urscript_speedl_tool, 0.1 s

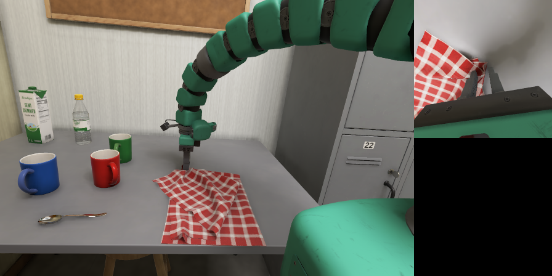R -49 335 709, 0 100 1, -1 -1 100, 26. Camera 362, 2 31 95, 100 -8 0

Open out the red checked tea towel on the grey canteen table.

speedl(in_tool([-0.004, 0.001, -0.087, 0.00, 0.00, 0.00]), a=5)
rq_move(183)
